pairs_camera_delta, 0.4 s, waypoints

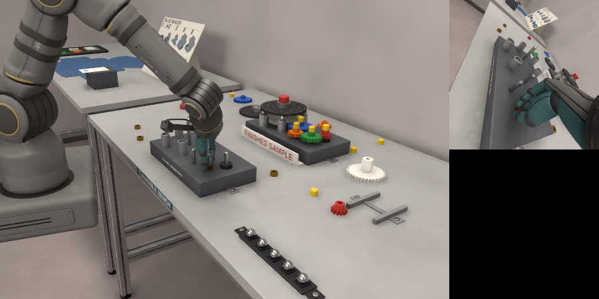R -43 33 942, -1 92 40, 12 -39 91, 10, tips 13 26 104, 18 46 105, 3 52 105. Base. Camera 457, 0 -92 -40

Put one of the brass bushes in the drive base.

position x=+0 y=+0 z=+0 rotation rx=+0.1 ry=+0.5 rz=+0.0 grip=+5 thumb thumb_x=+0 thumb_y=-3 thumb_z=+0 index index_x=+0 index_y=+3 index_z=+0 middle middle_x=+0 middle_y=+3 middle_z=+0
